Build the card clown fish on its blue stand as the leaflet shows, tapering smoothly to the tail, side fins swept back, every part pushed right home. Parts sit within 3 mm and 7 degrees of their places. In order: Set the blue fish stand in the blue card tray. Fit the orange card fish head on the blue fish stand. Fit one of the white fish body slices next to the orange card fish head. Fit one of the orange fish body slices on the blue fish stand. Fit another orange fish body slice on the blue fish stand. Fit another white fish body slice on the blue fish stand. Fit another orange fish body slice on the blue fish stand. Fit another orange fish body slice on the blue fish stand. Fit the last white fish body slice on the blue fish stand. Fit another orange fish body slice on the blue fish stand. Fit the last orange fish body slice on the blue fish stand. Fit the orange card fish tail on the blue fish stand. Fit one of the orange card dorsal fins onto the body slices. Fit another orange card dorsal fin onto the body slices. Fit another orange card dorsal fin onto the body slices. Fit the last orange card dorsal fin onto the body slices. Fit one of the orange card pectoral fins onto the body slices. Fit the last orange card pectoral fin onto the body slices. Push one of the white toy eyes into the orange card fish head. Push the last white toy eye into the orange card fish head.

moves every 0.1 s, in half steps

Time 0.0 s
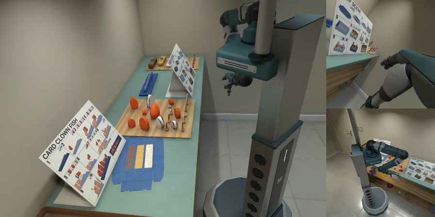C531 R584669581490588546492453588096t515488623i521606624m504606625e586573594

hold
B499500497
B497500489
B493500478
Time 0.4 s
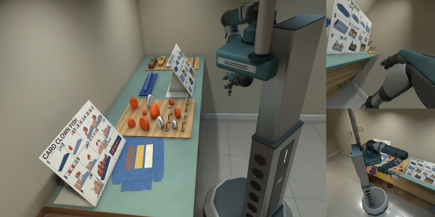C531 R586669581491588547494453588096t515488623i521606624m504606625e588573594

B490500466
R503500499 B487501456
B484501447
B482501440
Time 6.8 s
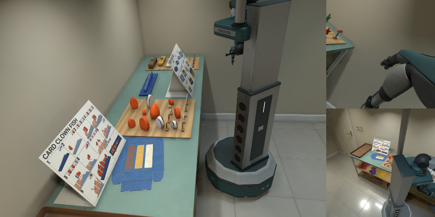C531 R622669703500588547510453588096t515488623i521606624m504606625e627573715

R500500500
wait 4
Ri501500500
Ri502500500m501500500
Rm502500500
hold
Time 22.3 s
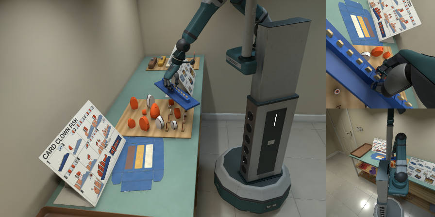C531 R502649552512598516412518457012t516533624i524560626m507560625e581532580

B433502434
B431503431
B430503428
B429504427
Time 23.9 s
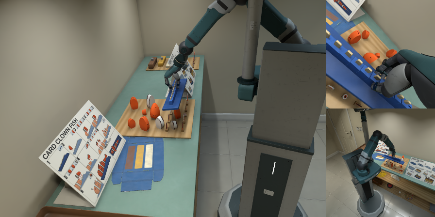C531 R503649553519598505404518523012t515532624i526559626m507560625e582532523

B489500488
R502496501 B495500497
Rt504528488 B491500505
B480500516
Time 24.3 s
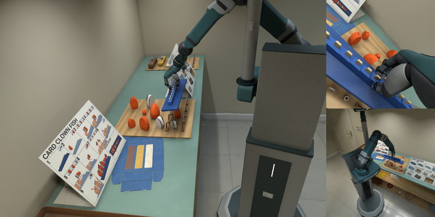C531 R502649550519598505404518523012t516532624i526559626m507560625e580532519

B466500528
R496496491 B454499539
B446498547
B440497552
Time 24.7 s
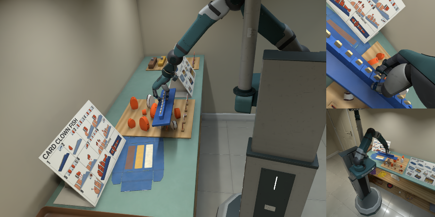C531 R486649516519598507402518512012t516532624i526559626m507560625e569532498

R501496498 B437497553
B438497552
B442497549
Rt505528488 B449497543
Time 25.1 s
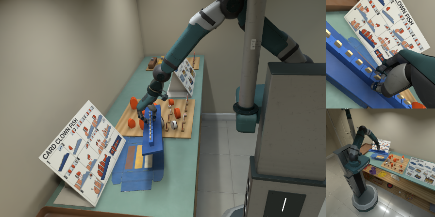C531 R471649470517598510402518497012t516532624i526559626m507560625e556532464

B458498534
R503496504 B470499524
B482499513
R504496506
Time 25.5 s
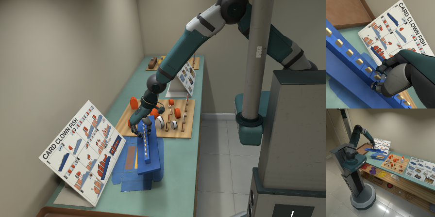C531 R468649449517598511402518491012t517532624i526559626m507560625e552532446

hold
hold
hold
hold
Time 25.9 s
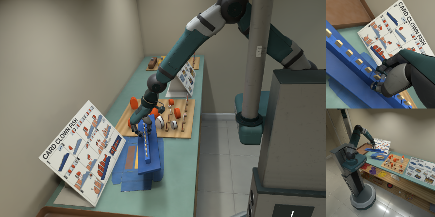C531 R468649450517598511402518491012t517532624i526559626m507560625e552532446

hold
hold
R500498500 B500500500
R501510498e502512501
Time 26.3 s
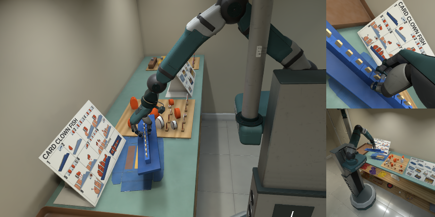C531 R468650450517598511402518491012t517532624i526559626m507560625e552532446

R501524498e503528499
R502538501e502540501
R502546501e497546501
R502550501e496546500
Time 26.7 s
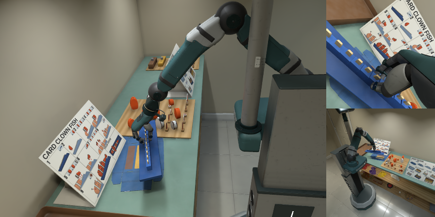C531 R468660450517598511402518491012t517532624i526559626m507560625e551540446

R500542500e498542499
R500534500e503538499
R501534498e503538499
R501536498e503538499
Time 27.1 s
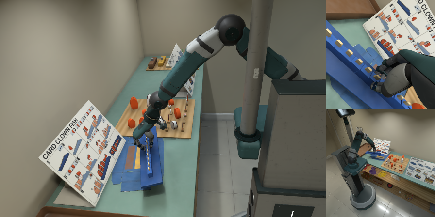C531 R468669450517598511402518491012t517532624i526559626m507560625e551549446

R500538500i495483493m498487494e502540501
R502534501e503538499
R502526501e507534499
R500510500e507522499
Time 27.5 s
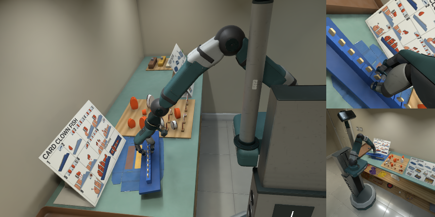C531 R468676450517598511402518491012t517532624i524560626m506559625e551558446

R500500500
hold
hold
hold
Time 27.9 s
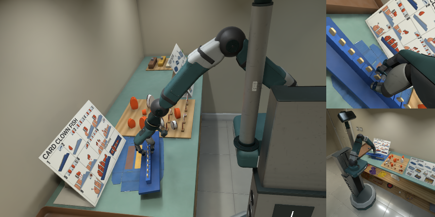C531 R468676450517598511402518491012t517532624i524560626m506559625e552559446

R500504500502500505500
R497512501503498513500
R496528503503498515500t503528488m499488494
R496544504503498517500
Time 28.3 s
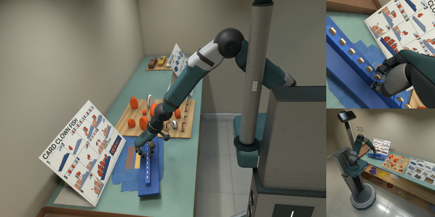C531 R467681451508599513401509490012t517532624i524559626m505559625e551560446

R496546503
R500536500500500504500
R500518500
Rt502528489
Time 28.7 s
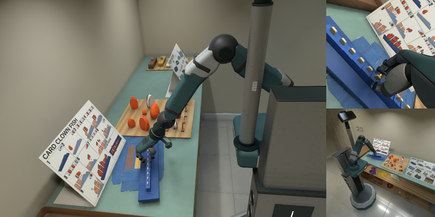C531 R466688451504599513401506490012t517532624i524560626m505559625e547565447

R500496500
hold
hold
hold
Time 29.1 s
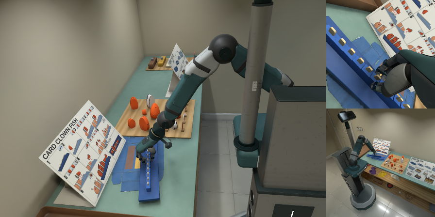C531 R466688451504599513401506490012t516532624i524559626m505559625e547565447

hold
R501496498
hold
hold
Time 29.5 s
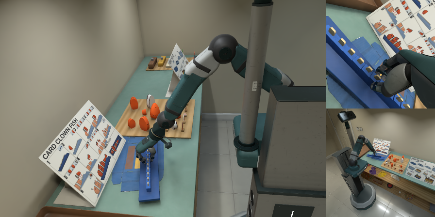C531 R466688451504599513401506490012t516532624i524559626m505559625e547565447

Rt501528488m501489494
hold
R502498501
R503502499
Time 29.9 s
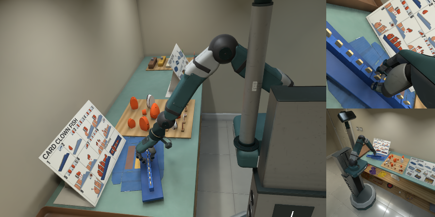C531 R466689451504599513401505490012t515532624i524559626m508560625e546565447

R501506498
R501508498
R502508501
R502508501
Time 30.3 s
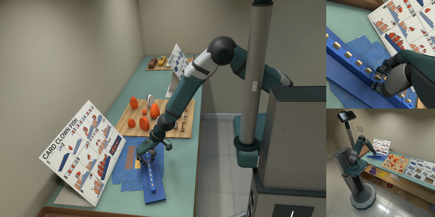C531 R466691451504599513401506490012t515532624i524559626m508560625e545566447

R500504500
hold
R500500500
hold
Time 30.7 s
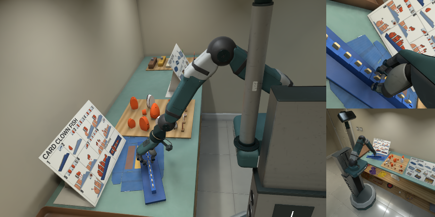C531 R466691451504599513401505490012t515532624i524558626m508559624e545566447

R500496500
Rt504529488m498489495
hold
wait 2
R500502500t502515495i498492497m500494498
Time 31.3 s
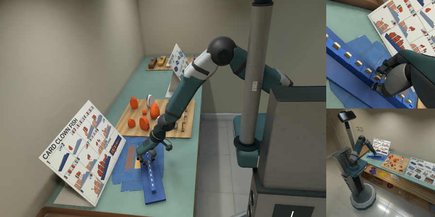C531 R466691451504599513401505490012t515532624i524558626m506560624e545566447

Rt501500500i501500500m501500500
R500502500t500498500i500502500m500502500
Rt500497500i500504500m500504500
Rt500492500i500511500m500511500
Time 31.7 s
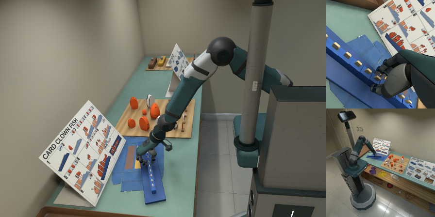C531 R466692451504599513401505490017t515528624i524560626m507562625e545567447

Rt501478499i499520499m500522500
Rt501470500i500529500m500526501
Rt500473500i500529500m499527501
Rt500485500
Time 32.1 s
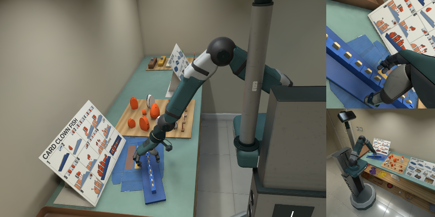C531 R466692451504599513401505490076t515500625i524591626m507590626e545567447

Rm500509499
hold
hold
hold
hold
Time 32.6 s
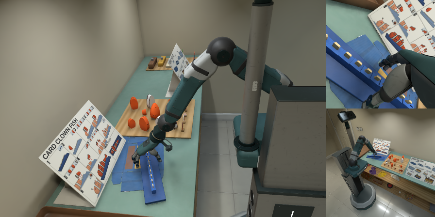C531 R466692451504599513401505490090t515494625i524599626m507599625e545567447

R500484500
R500460500
R507442517500502500500
R519434546502508501500
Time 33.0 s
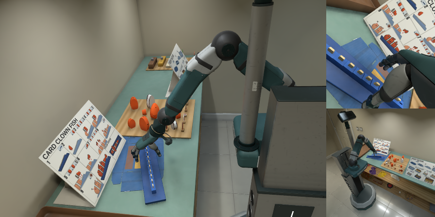C531 R467683453504599513401505491090t515494625i524599626m507599625e549562447

R533444577502514501500
R542466602504518502500
R543482618504520502500
R535486625504520502500
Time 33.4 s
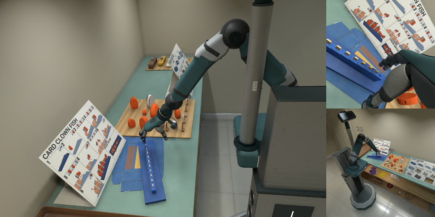C531 R476676475504599515400504505090t515494625i524599626m507599625e557555454

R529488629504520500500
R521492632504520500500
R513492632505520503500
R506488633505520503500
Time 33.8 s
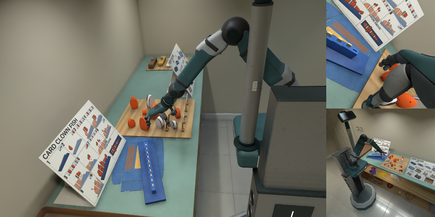C531 R479673502505598517402502520090t515494625i524599626m507599625e560556464

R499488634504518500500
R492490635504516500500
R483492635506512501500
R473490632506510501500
